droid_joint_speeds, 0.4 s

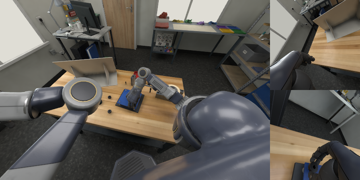R joints 59 49 -72 89 85 -102 -83, 398 -205 872, 0 0 -100, -34 94 0, 20, tips 13 28 124, 24 62 125, 6 64 125, -10 43 55, -22 42 50. L joints -38 95 64 110 -69 -100 -66, 467 274 1120, 0 0 -100, -100 -1 0, 96, tips 15 12 123, 21 -106 124, 4 -106 125, -13 -107 122, -28 -104 102. Torso joints 580. Base. Head -30 50. Camera 100 -40 1438, 56 -32 -76, -50 -87 0

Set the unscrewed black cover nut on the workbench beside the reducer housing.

[0.27, 0.05, -0.08, 0.27, 0.07, 0.16, 0.39, 0.94, 0.001, -0.004, 0.001, 0.000, 0.001, -0.001, 0.000, -0.004, -0.002, 0.000, 0.000, 0.000, 0.000, 0.000, 0.000, 0.00, 0.00, -0.01, 0.01, 0.00, -0.01, -0.01, 0.00, 0.000, 0.000, 0.000, 0.000, 0.000, 0.000, 0.000, 0.000, 0.000, 0.000, 0.000, 0.000, 0.000, 0.000, 0.000, 0.000, 0.000, 0.000, 0.000, 0.00, 0.00]
